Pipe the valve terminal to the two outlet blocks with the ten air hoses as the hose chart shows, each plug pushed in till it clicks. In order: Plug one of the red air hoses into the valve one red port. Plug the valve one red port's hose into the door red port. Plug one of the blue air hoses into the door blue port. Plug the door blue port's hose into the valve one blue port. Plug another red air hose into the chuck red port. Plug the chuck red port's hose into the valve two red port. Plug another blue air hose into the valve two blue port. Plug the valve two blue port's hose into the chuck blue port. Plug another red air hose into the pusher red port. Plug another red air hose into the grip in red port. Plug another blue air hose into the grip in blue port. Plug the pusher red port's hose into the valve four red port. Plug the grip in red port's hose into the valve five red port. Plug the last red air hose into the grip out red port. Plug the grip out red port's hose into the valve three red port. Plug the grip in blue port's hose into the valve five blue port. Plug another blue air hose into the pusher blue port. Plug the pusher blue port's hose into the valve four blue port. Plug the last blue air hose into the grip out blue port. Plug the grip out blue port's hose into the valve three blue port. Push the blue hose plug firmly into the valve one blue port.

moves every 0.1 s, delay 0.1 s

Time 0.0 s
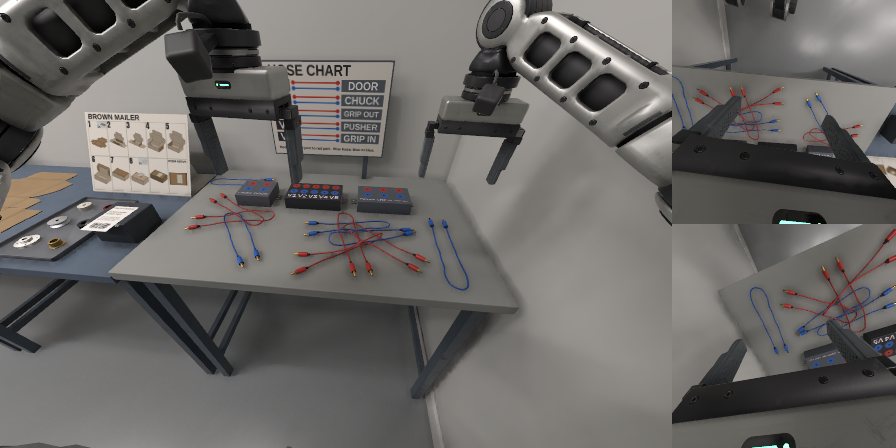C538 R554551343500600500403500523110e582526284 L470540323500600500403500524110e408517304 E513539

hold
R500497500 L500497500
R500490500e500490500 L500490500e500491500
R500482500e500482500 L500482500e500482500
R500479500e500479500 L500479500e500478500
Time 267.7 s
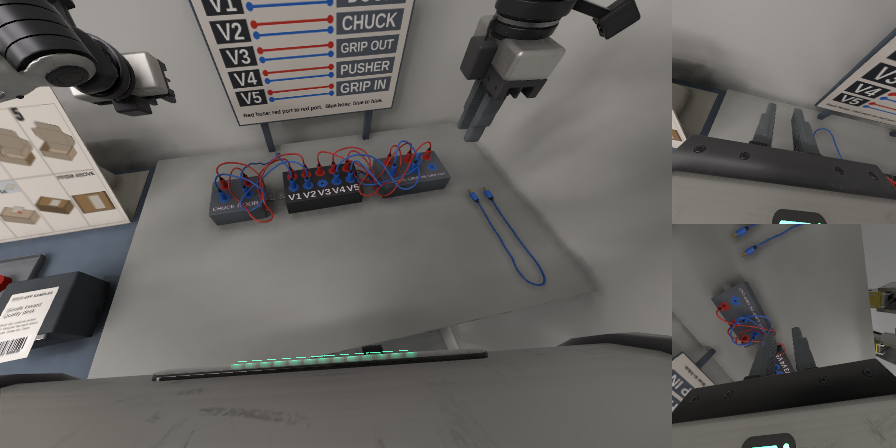C557 R555558328499600500491500400023e611511279 L415559356483564575597500523023e376523262 E497557

R540503512503526511500
R543505513504527510500
R544508514505527509500
R543511514505527508500
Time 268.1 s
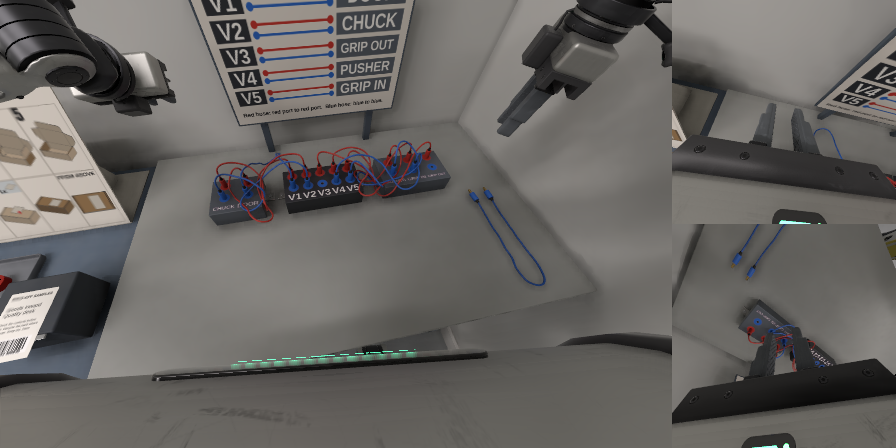C557 R573560334484598508452500412023e620518267 L415559356483564574597500523023e376523262 E497557

R543516515505528507500
R541523514506528505500
R535534513506527504500
R527543511505526503500
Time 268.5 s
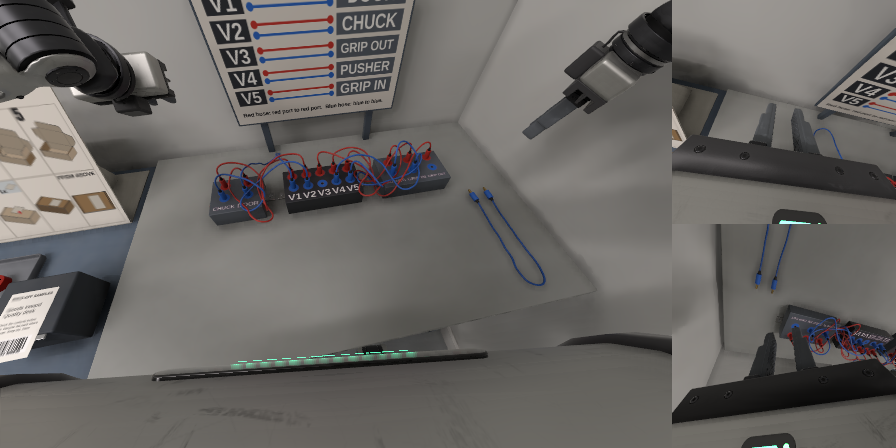C557 R593571341481595526417499444023e625524258 L415559356483564574597500523023e376523262 E497557

R517548507505524502500
R509548504504522501500
R504544502503518501500
R501538501502513500500
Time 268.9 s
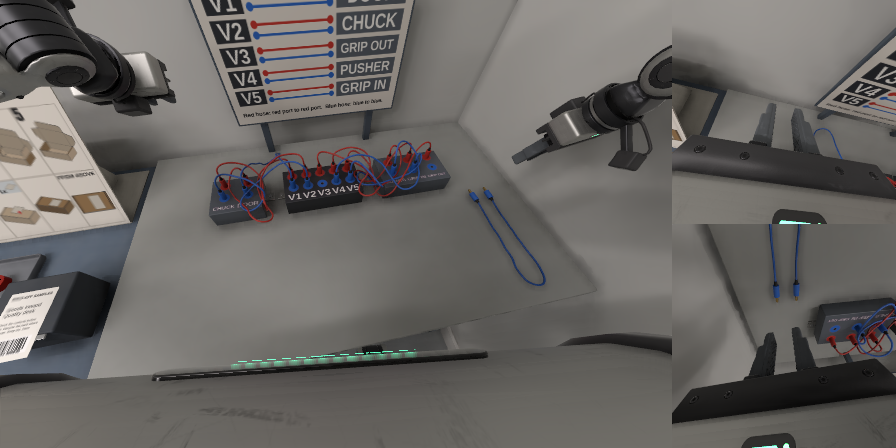C557 R599589343489593536404499472023e625528255 L415559356482564574597500523023e376523262 E497557

R500530500501508500500
R499521499
R500510499
R500503500500500500500
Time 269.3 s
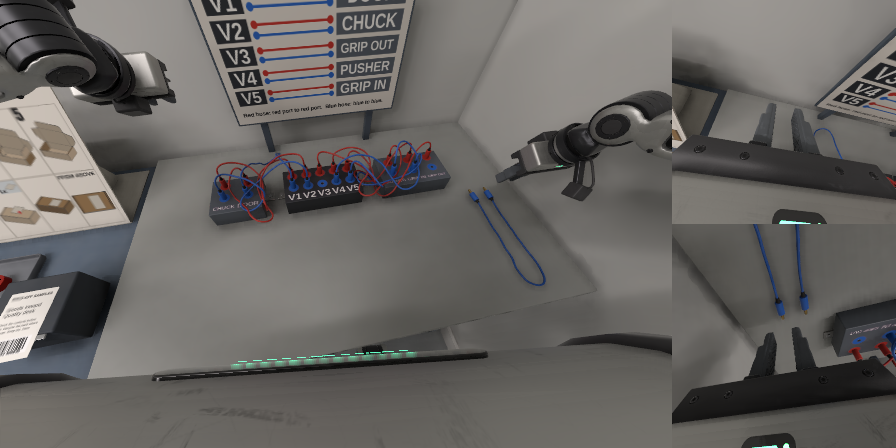C557 R599601343492592538402499481023e625529257 L415559356482564574597500523023e376523262 E497557

hold
hold
R499511500e499498506
R499523501499501499500
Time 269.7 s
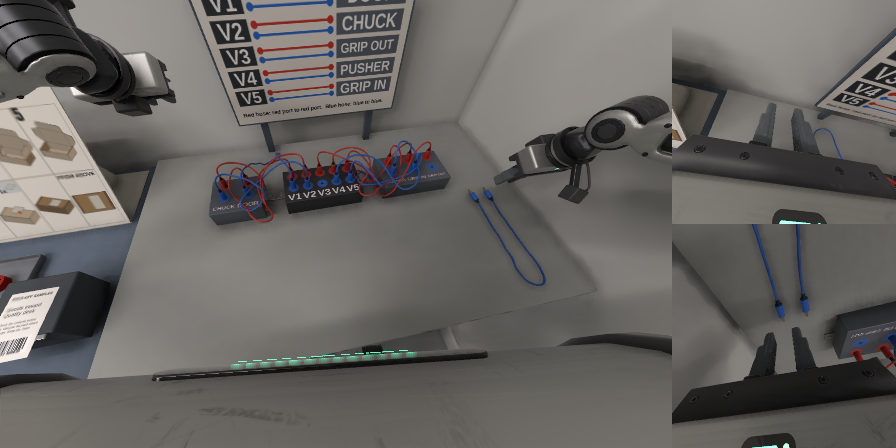C557 R598605343492592538402499482023e625529258 L415560356482564575597500523023e376524262 E497557

R500526502
R501524501499501500500
R501518500
R500513499
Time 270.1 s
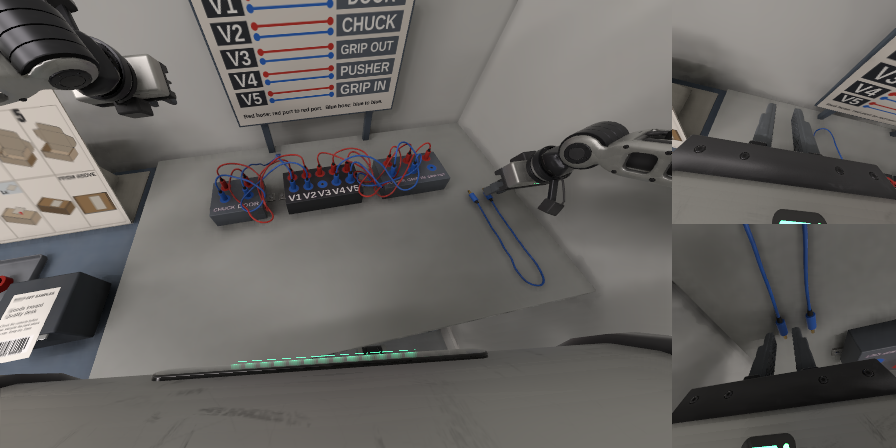C557 R599614343493593537401499483023e623531262 L415560356482564574597500523023e376524262 E497557

R500507500
R500504500
hold
hold
